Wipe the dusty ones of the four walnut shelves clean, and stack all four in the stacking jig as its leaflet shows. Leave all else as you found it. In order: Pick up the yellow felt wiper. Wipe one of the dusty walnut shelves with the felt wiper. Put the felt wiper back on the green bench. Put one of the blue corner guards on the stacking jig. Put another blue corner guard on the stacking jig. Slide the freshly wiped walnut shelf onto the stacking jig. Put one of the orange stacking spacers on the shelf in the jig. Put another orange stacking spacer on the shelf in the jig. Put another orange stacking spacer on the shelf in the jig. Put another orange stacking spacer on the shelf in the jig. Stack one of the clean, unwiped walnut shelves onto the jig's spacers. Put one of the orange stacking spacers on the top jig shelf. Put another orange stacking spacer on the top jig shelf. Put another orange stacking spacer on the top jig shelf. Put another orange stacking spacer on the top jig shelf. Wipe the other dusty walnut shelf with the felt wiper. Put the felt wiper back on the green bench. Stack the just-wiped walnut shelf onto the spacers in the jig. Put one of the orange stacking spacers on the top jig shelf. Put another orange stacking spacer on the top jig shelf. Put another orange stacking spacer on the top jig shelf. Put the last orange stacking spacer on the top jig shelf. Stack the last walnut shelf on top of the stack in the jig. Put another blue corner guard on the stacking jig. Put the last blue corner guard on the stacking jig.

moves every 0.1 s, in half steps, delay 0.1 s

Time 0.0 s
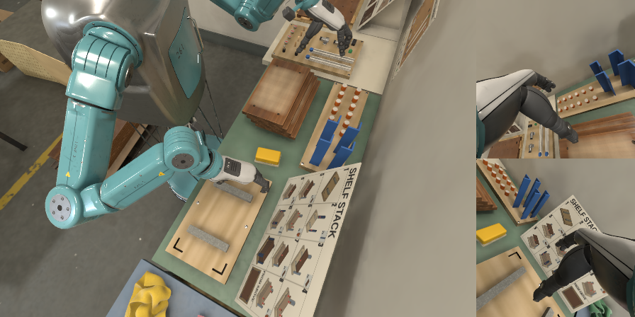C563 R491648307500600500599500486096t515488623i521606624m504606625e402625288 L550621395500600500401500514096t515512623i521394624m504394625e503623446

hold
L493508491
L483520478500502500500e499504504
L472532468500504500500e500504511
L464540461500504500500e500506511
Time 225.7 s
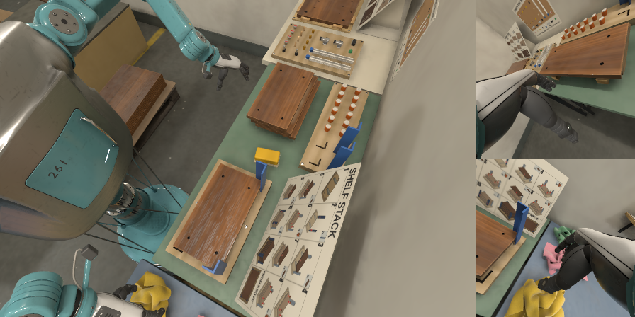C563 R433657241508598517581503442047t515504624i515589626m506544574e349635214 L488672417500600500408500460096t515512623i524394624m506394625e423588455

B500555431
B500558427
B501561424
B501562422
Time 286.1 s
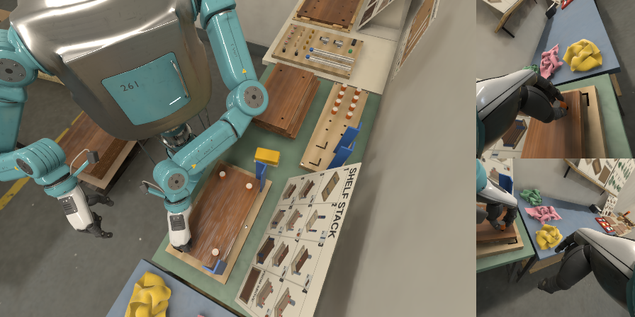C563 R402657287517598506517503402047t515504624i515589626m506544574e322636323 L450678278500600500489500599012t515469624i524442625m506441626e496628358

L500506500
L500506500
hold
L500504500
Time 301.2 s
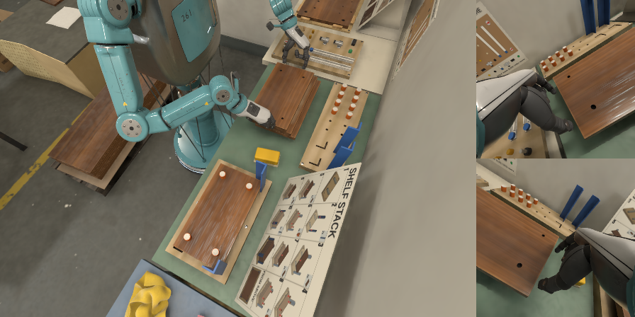C563 R508682377511597522589500455047t515504624i515589626m506544574e411648358 L546683450489597478411500545047t515495624i515411625m506457574e515632544

hold
hold
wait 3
R501498498 L501500498
Le506494500
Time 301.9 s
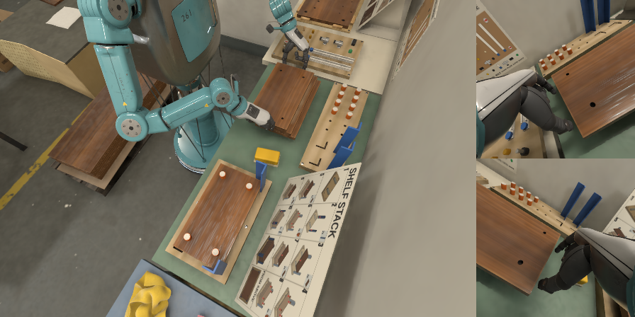C563 R508684377511597522589500455047t515504624i515589626m506544574e411648358 L546684450489597478411500545047t515495624i515411625m506457574e515632543

hold
hold
hold
L498498499
R500502504 L497498497
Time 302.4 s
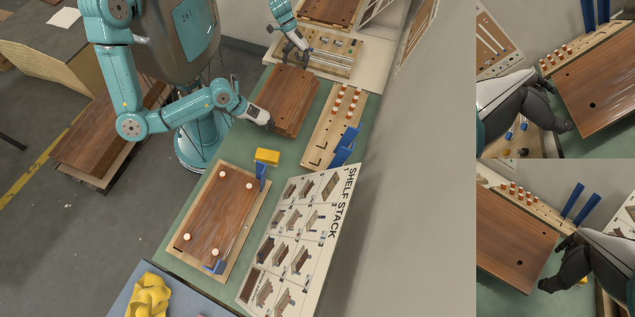C563 R508683377511597522589500455047t515504624i515589626m506544574e411648358 L546684449489597478411500545047t515495624i515411625m506457574e515632543

R503502508 L495500492
R505500510 L495500490
R507500511 L495500490
R507500511 L495500490
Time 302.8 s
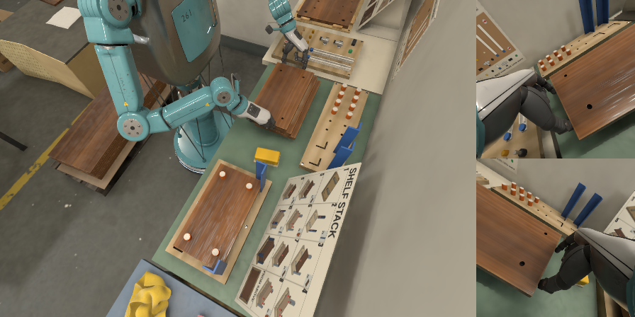C563 R509683378511597522589500455047t514504624i515589626m506544574e412649359 L545684448489597478411500545047t514496624i515411625m506457574e515633542

R505500510 L493500489t502500500
R505500510t503500501i501501500
Ri502501500 L495500492t504500500i502499500
Rt505501501 L495500492t505500500
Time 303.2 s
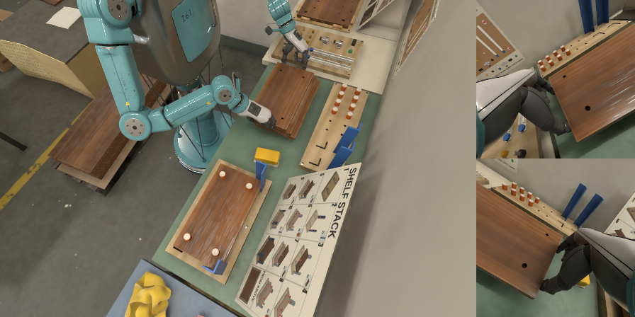C563 R509683379511597521589500454047t512504624i513588626m506544574e412649359 L545684447489597479410500544047t512496624i513411625m506457574e515633541

Lt506500500i503499500
R503500510t504505500i502496500m500500499 L493500491t507499500
Rt504510500i503491500m500500497 Lt507499501
Rt504513500i503488500 L493500489t508499501i504499501
Rt504508500i502492500m500500497
Rt504501500i502497500m500500497 Lt509499501
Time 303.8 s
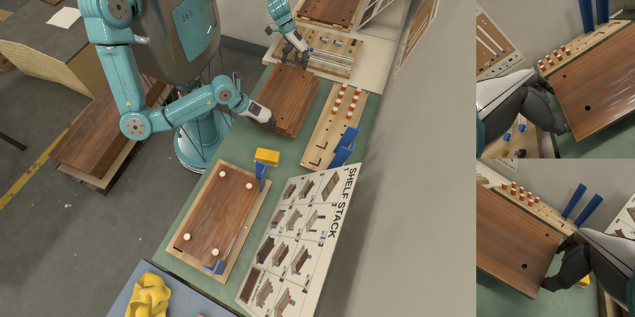C563 R509683379511597521589500454036t512512624i513583625m506544572e413649360 L545684447490597479410500544048t512496624i514411625m506457574e515633541

Rt504497500i502501500m500500497 Li504499500
Rt504495501i502502501m500500497 Lt505497500i502502500
R502498511i502503501 L492498488t503491500i501507500m500500498
R503494510t504495500m500500501 L492494488t503485500i501513500m500500497
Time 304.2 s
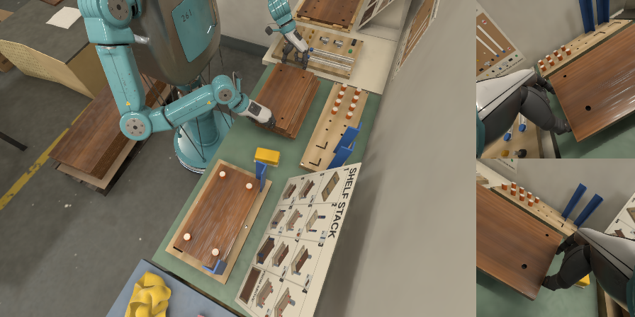C563 R509683379511597521589500454039t511510625i513585626m506544568e413649360 L545684447490597479410500544046t512495624i514412625m506456574e516633541

R503490510i502503500m500500502 L493488489t504488500i502512500m500500497
R505484510m500500503 L493484491t504496500i502506500m500500497
R505480510t504497500 L493480491t504503500i502499500m500500497
R505476510m500500502 L493476489t503505500i502497500m500500497
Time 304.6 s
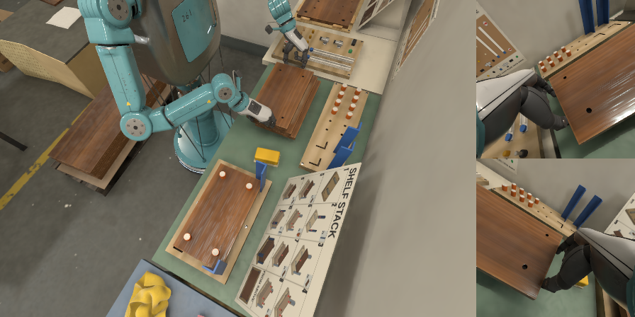C563 R509681379511597521589500454042t510508624i513586625m506544570e413649359 L545681447490597479410500544034t512486624i513419625m506456570e516633541

R503474510m500500502 L493474489t504506500i502496500m500500497
R503474510i503502500 L493474491t504505500i502496500m500500499
R502474511 L493474491t504505501m500500501
R504476512m500500501 L493476491i502497501m500500503
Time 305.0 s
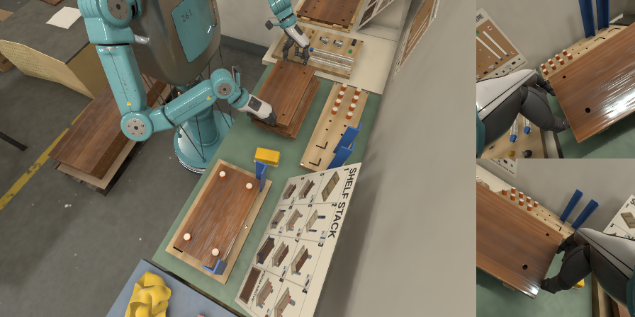C563 R509676379511597521589500454044t510506624i512588625m506544572e415648358 L545677447489597479410500544041t511491624i513414625m506456568e517631541

R505482510 L493480491m500500503
R505486510 L493486491t505503500m500500503
R503490510t502499500m500500501 L495492492497504501500t502503500i503499500m500500504
Rt501499500 Li504500500
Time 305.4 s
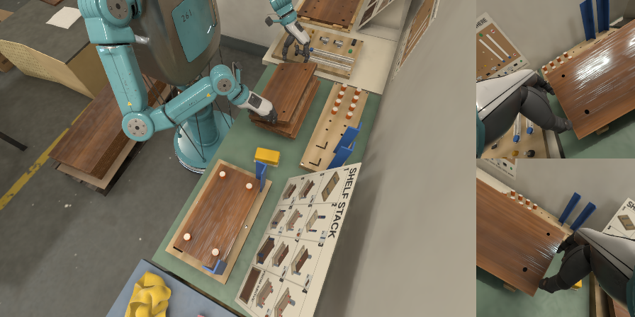C563 R509674379511597521588500453046t515505624i512590625m506544573e416648358 L544674447489597479410500544046t515495625i512411625m506457572e518631541

R500502500500500500500i504499501m500500501 L500502500500500500500
R500502500i505499501 Li505501500m500500501
Ri505498501 L498500499
Ri502499500
